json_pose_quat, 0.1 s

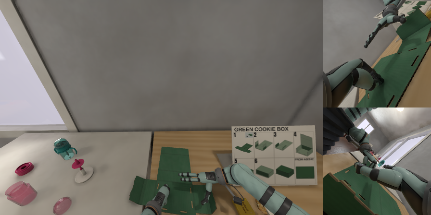R 441 -100 813, 1 47 -88, 2 88 47, 81, tips 82 29 73, 22 120 82, 3 129 85. L 413 23 773, 47 -17 -86, -81 30 -50, 0, tips 10 -39 102, 17 -38 104, 4 -41 105. Base. Camera 159 11 1382, 87 11 -48, 12 -99 -2
{"right": {"position": [0.441, -0.100, 0.813], "rotation": [0.003, 0.011, 0.970, 0.241], "gripper": 0.081, "thumb": [0.082, 0.029, 0.073], "index": [0.022, 0.120, 0.082], "middle": [0.003, 0.129, 0.085]}, "left": {"position": [0.413, 0.023, 0.773], "rotation": [0.150, -0.553, 0.791, -0.214], "gripper": 0.000, "thumb": [0.010, -0.039, 0.102], "index": [0.017, -0.038, 0.104], "middle": [0.004, -0.041, 0.105]}, "base": [0.000, 0.000, 0.000]}

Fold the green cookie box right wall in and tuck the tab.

{"right": {"position": [0.443, -0.139, 0.821], "rotation": [0.008, 0.032, 0.970, 0.241], "thumb": [0.081, 0.029, 0.074], "index": [0.022, 0.120, 0.081]}, "left": {"position": [0.414, 0.024, 0.767], "rotation": [0.148, -0.554, 0.792, -0.210], "thumb": [0.013, -0.041, 0.102], "index": [0.017, -0.036, 0.103], "middle": [0.004, -0.037, 0.104]}}
